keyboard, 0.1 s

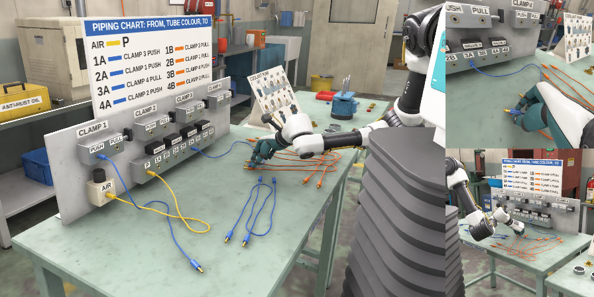R 111 502 1085, -50 86 -8, -15 0 99, 2, tips 16 34 125, 16 59 126, 7 44 74, -10 40 66, -22 39 60. Base. Camera 528, 0 38 92, 100 -1 0

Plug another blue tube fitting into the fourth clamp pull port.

> x2 thumb 0 4 -1 index 0 -4 -1 middle 0 0 -2 ring 0 0 -2 little 0 0 -2
